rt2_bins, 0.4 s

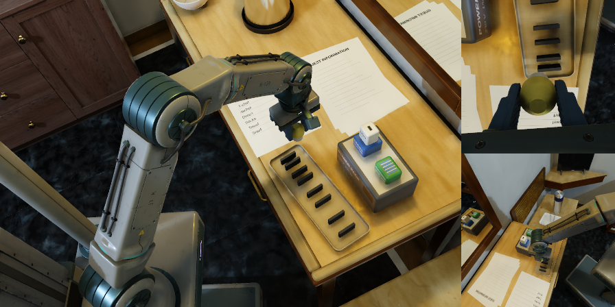R 423 404 171, 0 0 -100, -86 -51 0, 36. Camera 431 -236 1152, -15 51 -85, 99 1 -17

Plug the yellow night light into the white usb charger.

0 164 125 171 128 128 122 193
